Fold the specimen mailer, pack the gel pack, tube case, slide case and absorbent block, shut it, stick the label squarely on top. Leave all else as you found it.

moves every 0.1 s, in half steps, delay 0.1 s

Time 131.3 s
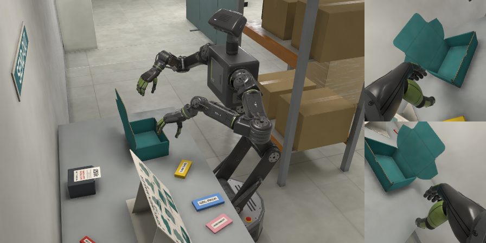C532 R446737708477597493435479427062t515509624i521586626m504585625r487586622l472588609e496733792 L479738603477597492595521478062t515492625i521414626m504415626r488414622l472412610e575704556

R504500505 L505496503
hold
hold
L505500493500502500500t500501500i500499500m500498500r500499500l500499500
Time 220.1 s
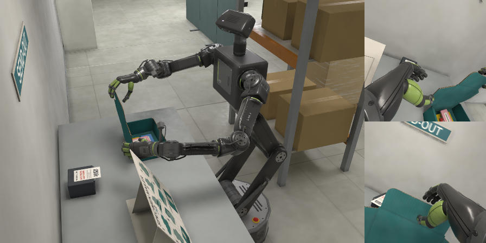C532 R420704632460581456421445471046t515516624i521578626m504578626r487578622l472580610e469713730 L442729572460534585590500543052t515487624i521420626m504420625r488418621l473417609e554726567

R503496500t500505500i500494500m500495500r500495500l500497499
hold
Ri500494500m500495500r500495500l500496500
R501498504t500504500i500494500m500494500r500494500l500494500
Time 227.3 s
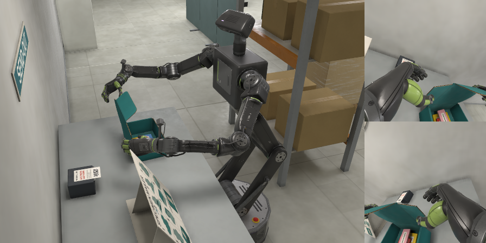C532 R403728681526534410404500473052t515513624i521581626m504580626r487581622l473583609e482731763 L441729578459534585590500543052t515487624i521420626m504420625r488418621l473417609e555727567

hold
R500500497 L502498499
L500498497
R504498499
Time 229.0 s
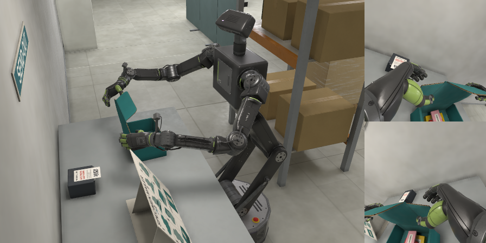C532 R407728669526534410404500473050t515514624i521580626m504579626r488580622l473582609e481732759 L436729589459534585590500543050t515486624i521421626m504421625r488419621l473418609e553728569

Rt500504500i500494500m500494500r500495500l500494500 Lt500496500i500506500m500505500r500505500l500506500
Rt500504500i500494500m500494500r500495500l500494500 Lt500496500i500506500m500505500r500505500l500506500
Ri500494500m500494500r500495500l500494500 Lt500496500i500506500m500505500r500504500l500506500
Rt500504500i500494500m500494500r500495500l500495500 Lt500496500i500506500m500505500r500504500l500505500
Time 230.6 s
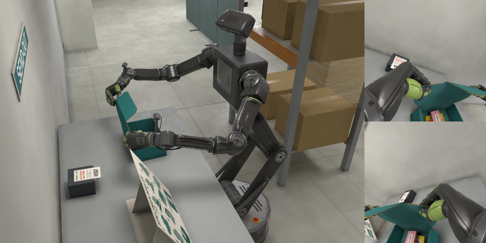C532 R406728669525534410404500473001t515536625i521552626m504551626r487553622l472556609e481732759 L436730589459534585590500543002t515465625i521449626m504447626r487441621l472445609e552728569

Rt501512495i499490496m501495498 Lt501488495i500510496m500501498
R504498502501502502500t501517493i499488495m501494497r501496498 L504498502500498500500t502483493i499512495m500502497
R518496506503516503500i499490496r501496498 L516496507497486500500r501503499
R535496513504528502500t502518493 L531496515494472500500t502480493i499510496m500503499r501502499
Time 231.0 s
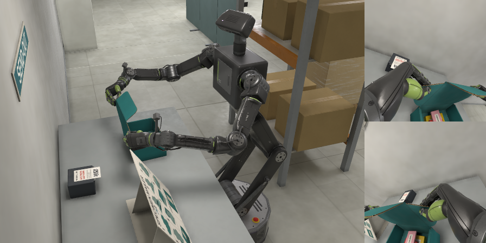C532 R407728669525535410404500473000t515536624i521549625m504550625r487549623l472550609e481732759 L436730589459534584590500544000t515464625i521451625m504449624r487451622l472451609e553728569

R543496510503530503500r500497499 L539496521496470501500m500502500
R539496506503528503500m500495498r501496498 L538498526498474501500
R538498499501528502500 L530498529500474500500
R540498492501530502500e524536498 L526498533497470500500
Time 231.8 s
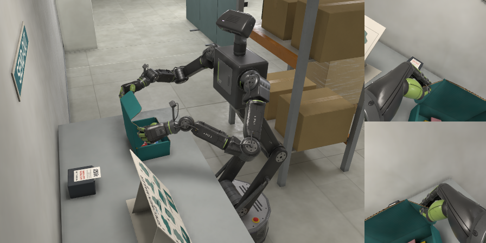C532 R420728671482539410402496518000t516537624i521551626m504549625r488547621l472549609e494742768 L448729597427539556562503579000t516463625i523450625m504450624r488453621l472451609e568738569

R537506479502534499500 L511504541499466498500t500481493i497512495
R534508476502534499500 L510506542499466498500
R533510474502534499500e517536422 L507508542500466497500
R532510470503532497500 L504508541500466497500
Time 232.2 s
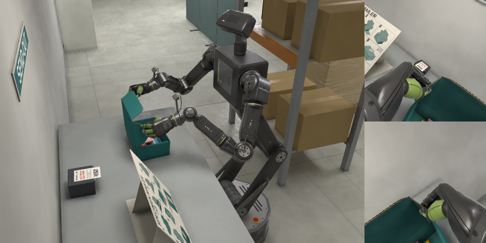C532 R427729669458539418410495544000t516537624i519552626m504550625r488547621l472549609e499754754 L451730603415539534539505592000t517464625i522450625m504451624r488453621l472452609e563750582

R531510465502532496500 L498510541500468497500
R528512462500532494500 L494510542502468496500
R531518468499522498500 L503516540502476499500e469516556
R537528484498506504500 L516526534498490504500e510516523
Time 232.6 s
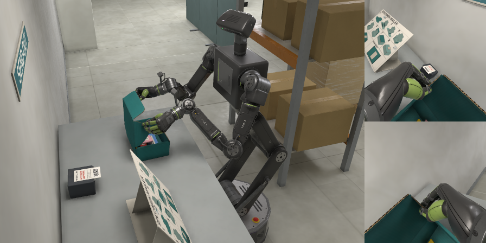C532 R431729665438539432425496566001t517537624i519554626m504552626r488547621l472549609e502759737 L452731609409540510513504599000t517465625i522449626m504451624r488453621l472452609e553757598

R540538495498498504500t499516494 L526536528497502505500
R540544497497494505500 L528542523497506505500
R534546497498494507500e535516538 L524546522498506507500
R529550497498494507500 L518550518498504507500
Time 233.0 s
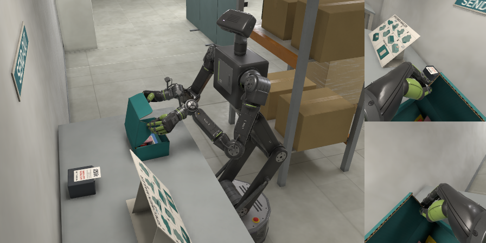C532 R438734666431533435430493571002t516537624i519555627m504553627r488547621l472549609e510763739 L458735613406533504507507600000t517465625i523449626m504451623r488453621l473452609e559760601

R525552495498494507500 L516552515497504505500
R523554496498494504500t499515495m500492496 L513554515494504505500
R516542500498490504500t500508498i500492498m500496498 L511544509495510504500e538500483
R505526506503482503500t501500500i500499500m500501500 L509526498496520501500e536486456
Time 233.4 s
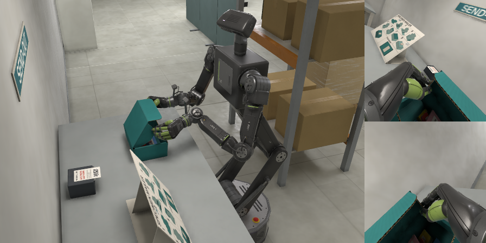C532 R444742667429526434430489571002t515537624i519555627m504552627r488547621l472549609e518766746 L462744615403525503506511599000t517465625i523448626m504451623r488453621l473452609e570764602

R502518509503480500500t501499499i500502500m500503500r500502500l500502500 L503512492496520498500
R509520508503486497500t500497499i499506500m500505500r500505500l500504500 L500506497497512497500
R516524507t500500499i500499499m501501500r500502500l500502500
R521524509t500498500i500499499m501502500r500503500l500503500
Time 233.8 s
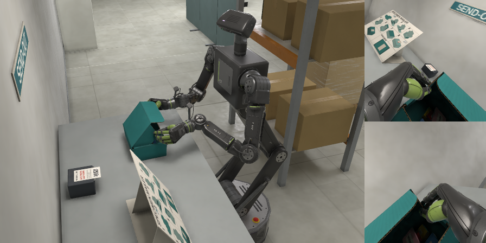C532 R445746669436524428424487563008t516534624i519561628m503555626r488548621l473551609e519764756 L464746614404524512515513598000t515465625i523449626m504451623r488453621l473452609e575761595

R513506528502498499500t500488500i500511498m500513499r500518501l499514500e507490536
R499482564503498497500t499483501i500518498m500519499r500524501l498522501e493470569
R486462576510494497500t499491500i502512497m500511499r500512500l500516500e475454582
R477454556522486495500t499492501i502509499m500510500r500511500l500512500
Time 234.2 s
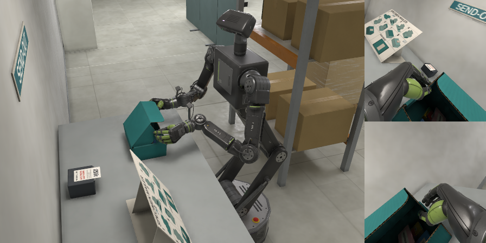C532 R448747676437526427423487562029t516524624i519570626m504566626r488564622l472564610e521761764 L464746614404524513516513598000t515465625i523449626m504451623r488453621l472452609e575761595

R471454533530482492500t500495500m500507500r500509500l501509499
R470458518532482491500t500496500i500502501
R471460512532482491500t500497500i500501501m500504500r500506500l500505500
R474460512532480491500
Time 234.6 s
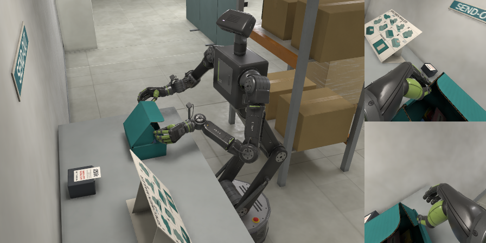C532 R442739685448544427415480549046t515517624i521578625m504577626r488577622l473579609e509749777 L464746614404524513516513598000t515465625i523450626m504451623r488453621l473452609e575761595

R475460511532480491500t500497500i500502500m500502500r500502500l500503500e441428524
R475460508532482491500e445432516 L500502500
R482462500530482492500t500498500i500502500m500502500r500502500l500503500
R491462487530480492500
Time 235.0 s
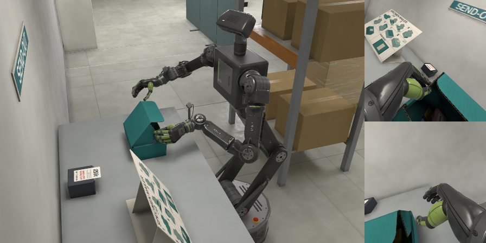C532 R437731687461563433408476531051t515514624i521580625m504580626r488580622l473582609e497734781 L464746614404524513516513598000t515465625i523450626m504451623r488453621l473452609e575761595

R501464473532480491500t500498500i500502500m500503500r500503500l500502500
R508464464532482491500t500498500
R513466457532482491500t500497500i500503500m500503500r500503500l500502500
R515464456532480494500
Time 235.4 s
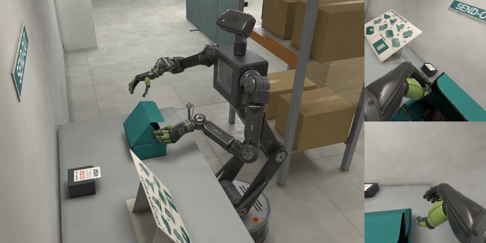C532 R437725682474580446403477511055t515512624i521582626m504582626r488583622l473585609e485726774 L464746614404524513516513598000t515465625i523450626m504451623r488453621l473452609e575761595

R515466456530480492500t500497500i500503500m500502500r500502500l500502500
R515472453530482492500
R520482446530482492500t500498500i500502500m500502500r500502500l500502500
R525496437532480491500l500501500
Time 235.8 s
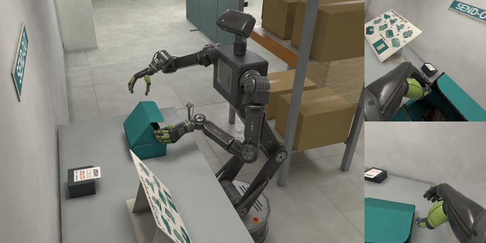C532 R440719673486592463402482492061t515509625i521585626m504585626r488585622l473587609e475719759 L464746614404524513516513598000t515465625i523450626m504451623r488453621l473452609e575761595

R529508430532480491500t500499500l500501500e473468413
R533518424530482492500t500499500r500501500e480472412
R533522424529482494500t500499500i500501500m500501500r500501500 Lt503479492
R532524427529482494500
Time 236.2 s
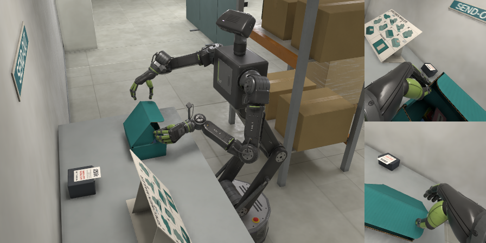C532 R446721659496599485404492474063t515508625i521586626m504586626r488586622l473589609e468712740 L464746614404524513516513598000t516465625i523450626m504451623r488453621l473452609e575761595

R525516447522486495500e496472437
R513506475
hold
hold
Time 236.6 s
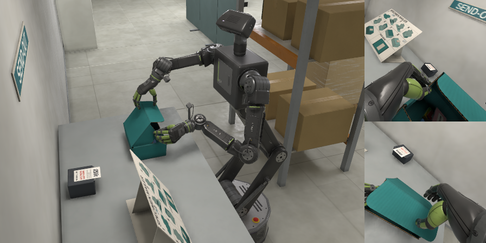C532 R451724648500600501406500465064t515507625i521587626m504587626r487587622l473589609e467707727 L464747614404524513516513598000t516465625i523450626m504451623r488453621l472452609e575761595

hold
hold
hold
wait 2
R498512504502502496500
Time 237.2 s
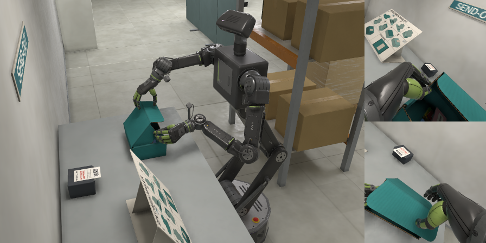C532 R451724648500600500406500465064t515507625i521587626m504587626r487587622l473589609e467708727 L464747614404524513516513598000t516465625i523450626m504451623r488453621l473452609e575761595

R495530507505506490500
R494538508505506488500
R495534507504504489500 Lt502484495i498509497
R498520504502504493500 Lt500494498i499503499
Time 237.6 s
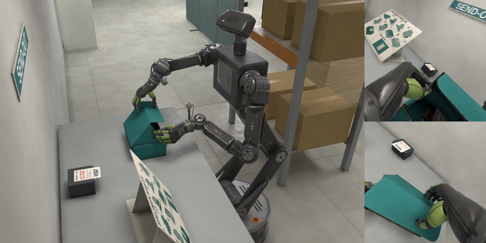C532 R450730649506600503406507468064t515507625i521587626m504587626r487587622l473589609e468710727 L464747614404524513516513598000t516465625i523450626m504451623r488453621l473452609e575761595

Lt500501500i500499500m500499500r500499500l500499500
Lt500503500i500497501m500496500r500496500l500496500
Rt500499500 Lt500504499i500494501m500494500r500494500l500495500
Lt499506499i501485501m500490501r500486501l500486500
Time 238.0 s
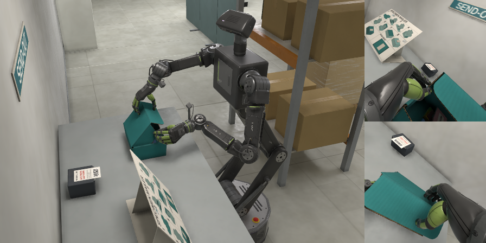C532 R450733649509599503405510469064t515507625i521587626m504587626r487587622l473589609e468711727 L464747614404525513516513598003t516468625i522449626m504450623r488452621l473450609e575761594

Lt499505499i500490498m500491502
Lt499499500i499488499l500492500
R503498503 Lt499496500i499498499l500497500
Li499501500
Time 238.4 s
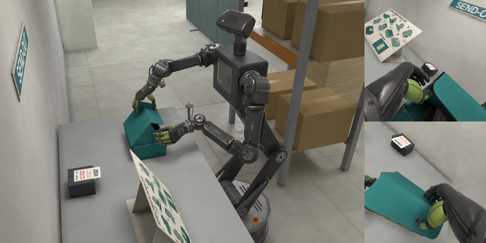C532 R450733649509599503405510469065t515507625i521587626m504587626r487587622l473589609e468711727 L464747614404525513517513598019t515472624i522437625m504440625r488439622l473437609e575761594

L503498503t500502500i499499500m500495500r500496500l500495500
L508506506500504500500l500495500
R501500502500500503500r500499500l500499500 L513512510500506497500t500505500i500495500m500494500r500494500l500494500
R504506502496500514500t500507500i500497500m500498500 L516514510500506497500t500505500i500495500m500494500r500494500l500494500
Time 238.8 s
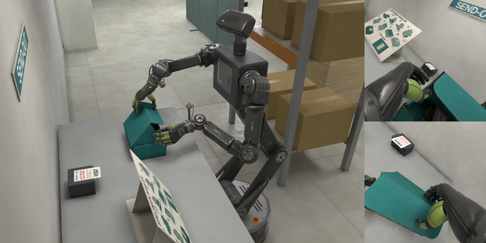C532 R450733650509600503405510469065t515506625i521587626m504587626r487587622l473589609e468711727 L464748615404525514518513598021t515471624i521435626m504436625r488435622l473433609e576761594

R508512503491500526500t500514500i500493500m500496500r500497500l500498500 L520512504502506499500t500505500
R510514505489500533500t501517499i500492500m500495499r500495500l500497500 L530496474500504500500t500506500i500495500m500494500r500494500l500494500
R510516505489498533500t501507500i500496500m500497500l500496500 L539478441499504498500i500496500e543458437
R511518504489498533500i500494499m500495499r500493500l500493500 L531470423497508490500t500505500i500495500m500496500r500496500l500496500e539434414
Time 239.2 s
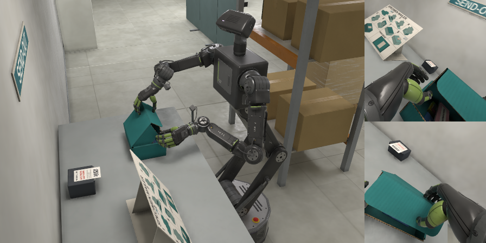C532 R450735650493600498405493469055t515514625i521584626m504585625r488584622l473586609e469714731 L469750613405526518522513597032t515477624i521430626m504429625r488429622l473427609e582760591

R511520504489500533500t500502500i500493500m500494500r500494500l500493500 L519468421493512482500t500503500e527420408
R508520503489500533500t500503500i500494500r500495500 L504472431490516477500e515412413
R507522505489500533500t500505499i500495500m500496500r500496500l500497500 L493478440491518474500m500499500e503410424
R510524505489500533500t501507499m500497500r500497500l500497500 L489476444489518472500
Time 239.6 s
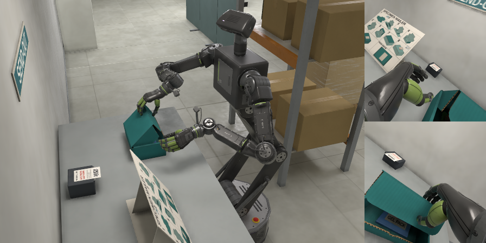C532 R451738650469595490410467470049t515515625i521579626m504579625r488577622l473579609e470719735 L473744597411538524531513594041t515481624i521425626m504426625r488425622l473423609e589743572

R512530505490500532500t501507499i500497500m500497500r500496500l500497500 L490478448491518474500
R516534507491500523500i500497500r500499500e512526511 L495486467494510484500
R521540509495500512500t501504500i500498500m500499500e509520508 L499494490
R525536505502500493500t500501500i500499500l500501500
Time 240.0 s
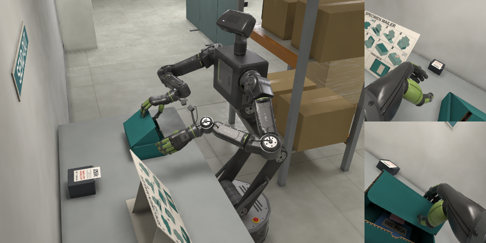C532 R453743650449585484420447474044t515518624i521577625m504577625r487575622l473575609e473724738 L472741586422554531544512589042t515481624i521425626m504425625r488425622l473423609e589727561

R530530501507500478500t500499500i500501500m500501500r500501500
R531522497509500471500t500497500i500503500m500503500r500503500l500504500
R534522497509500471500t500495500i500504500m500504500r500505500l500506500
R528528499508500475500t500487500i500513500m500512500r500515500l500516499
